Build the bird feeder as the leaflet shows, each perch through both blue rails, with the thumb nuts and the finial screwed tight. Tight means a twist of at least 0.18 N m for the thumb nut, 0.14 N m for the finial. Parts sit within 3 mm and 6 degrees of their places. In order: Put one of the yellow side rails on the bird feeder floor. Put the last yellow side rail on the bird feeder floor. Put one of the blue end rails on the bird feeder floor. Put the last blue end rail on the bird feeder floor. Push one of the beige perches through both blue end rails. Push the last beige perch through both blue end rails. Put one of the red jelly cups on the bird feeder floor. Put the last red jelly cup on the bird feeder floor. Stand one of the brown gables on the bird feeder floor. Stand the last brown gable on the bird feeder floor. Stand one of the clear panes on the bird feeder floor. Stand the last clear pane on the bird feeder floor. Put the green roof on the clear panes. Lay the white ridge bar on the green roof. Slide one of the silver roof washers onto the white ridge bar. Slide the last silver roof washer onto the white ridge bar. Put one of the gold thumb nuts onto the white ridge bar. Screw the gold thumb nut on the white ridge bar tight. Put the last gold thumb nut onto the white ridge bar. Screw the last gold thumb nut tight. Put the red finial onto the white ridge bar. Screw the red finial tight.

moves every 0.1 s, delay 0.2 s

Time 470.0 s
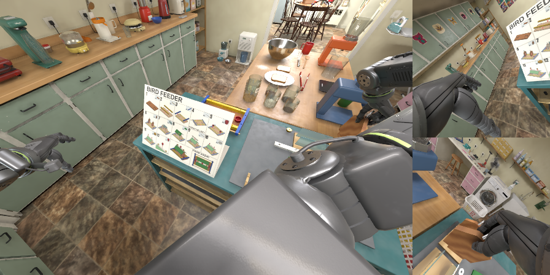C552 R650594344500600500595500468007t513527605i520546606m504546606r491536547l482535543e605516287 L396590302491597524533526409081t513510603i518411604m503410605r489410602l476412586e377550201 E465552

R483499507501486501500
R485499506500486501500
R485500507500486501500
R484500507500486500500t502519493i497487494m500494497
R483499506501486500500e502499493
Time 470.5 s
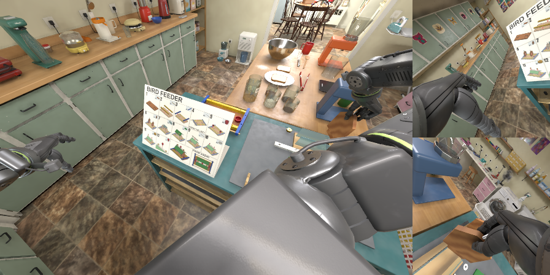C552 R642594348500600500599500489007t513527605i520546606m504546606r491536547l482535543e604513285 L396590302491597524533526409081t513510603i518411604m503410605r489410602l476412586e377550201 E465552

R483498505501486500500
R482499505500486500500
R482499505500486500500
R482500506500486500500
R483500506500486501500
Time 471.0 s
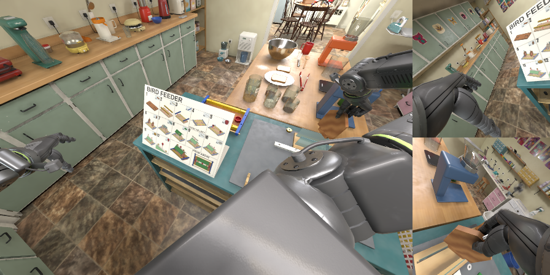C552 R635594351500600500599500511007t513527605i518546606m505546606r491536547l482535543e605513283 L396590302491597524533526409081t513510603i518411604m503410605r489410602l476412586e377550201 E465552

R483500506500486501500
R484499506500486500500t501519494i499486495
R484499507501486500500
R484498507501486500500
R484498507500486501500t502520493i498488495m500493497
